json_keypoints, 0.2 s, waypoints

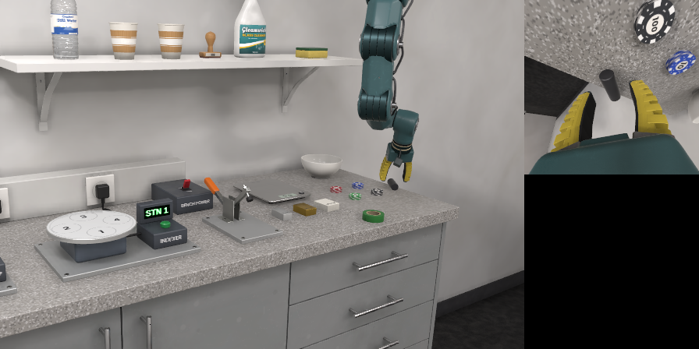R 166 -283 39, 35 -25 -90, 58 81 0, 59. Base. Camera -1147 1212 545, 79 -56 -25, -57 -82 3
{"arm": {"points": [124.3, -253.2, 147.1, 142.9, -314.9, 38.5, 189.0, -250.9, 38.6]}, "base": [0.0, 0.0, 0.000]}

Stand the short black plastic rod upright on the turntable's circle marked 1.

{"arm": {"points": [124.5, -252.9, 131.4, 143.2, -314.6, 22.9, 189.0, -251.2, 22.9]}}
